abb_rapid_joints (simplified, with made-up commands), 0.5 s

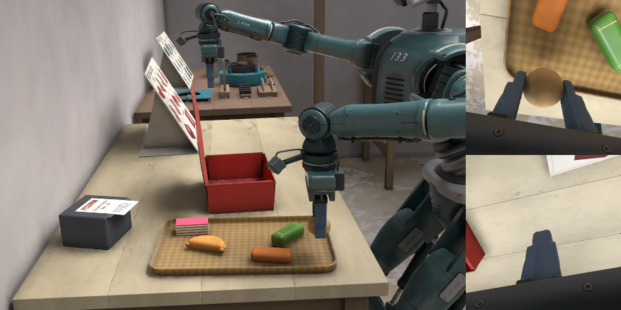R joints 101 47 -81 64 -91 108 -161, 550 -374 231, 0 0 -100, -3 -100 0, 0. L joints 111 79 -117 119 -89 83 -148, 369 360 73, 0 0 -100, -12 -99 0, 42. Torso joints 324. Base. Camera 579 1367 538, -5 -95 -30, -100 6 -4
T_ROB_R: MoveAbsJ [100.8,46.8,-81.2,63.8,-90.5,108.1,-160.8], v10, fine, tool0;
T_ROB_R: g_MoveTo 0.0;
T_ROB_L: MoveAbsJ [111.2,79.3,-116.9,118.8,-89.5,82.8,-148.2], v10, fine, tool0;
T_ROB_L: g_MoveTo 42.3;
Set_torso [324.3];
Set_base [0.0,0.0,0.0];

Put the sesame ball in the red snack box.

T_ROB_R: MoveAbsJ [100.7,46.8,-81.2,63.9,-90.5,107.9,-160.8], v10, fine, tool0;
T_ROB_L: MoveAbsJ [111.3,60.4,-113.3,119.1,-83.0,81.0,-129.1], v300, fine, tool0;
T_ROB_L: g_MoveTo 40.9;
Set_torso [325.9];
Set_base [-0.2,-0.2,0.0];
